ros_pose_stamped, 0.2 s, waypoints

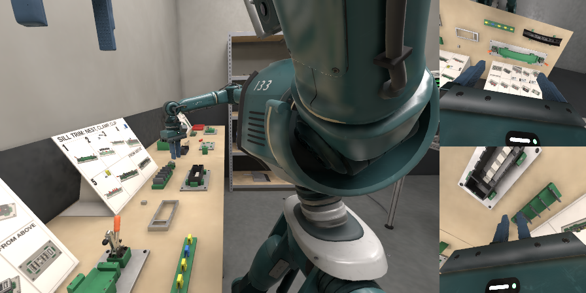R 416 -399 106, -1 0 -100, 55 84 0, 18. L 360 211 456, 0 0 -100, 0 100 0, 110. Base. Camera 193 468 386, 3 -96 -27, -100 -2 -2
right_pose: {position: {x: 0.4165, y: -0.3991, z: 0.1063}, orientation: {x: -0.286, y: -0.958, z: 0.000, w: 0.006}}
right_gripper: {position: 0.0176}
left_pose: {position: {x: 0.3595, y: 0.2111, z: 0.4560}, orientation: {x: -0.001, y: 1.000, z: 0.000, w: 0.000}}
left_gripper: {position: 0.1100}
base: {forward: 0.0000, left: 0.0000, turn_left: 0.000}

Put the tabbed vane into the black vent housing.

right_pose: {position: {x: 0.4310, y: -0.4063, z: 0.1063}, orientation: {x: -0.215, y: -0.977, z: 0.003, w: 0.002}}
left_pose: {position: {x: 0.3595, y: 0.2106, z: 0.4565}, orientation: {x: -0.001, y: 1.000, z: 0.000, w: 0.000}}
base: {forward: -0.0004, left: 0.0000, turn_left: 0.000}
